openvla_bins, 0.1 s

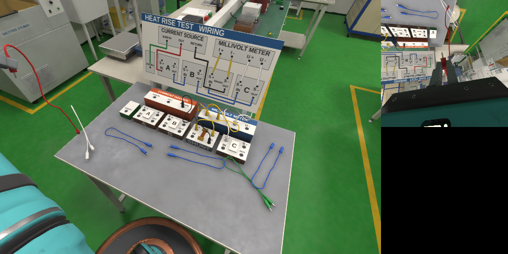R -412 -142 405, 1 -3 100, -100 -4 1, 12. Camera 1484, 2 -65 -76

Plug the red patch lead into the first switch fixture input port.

128 128 128 128 128 128 0
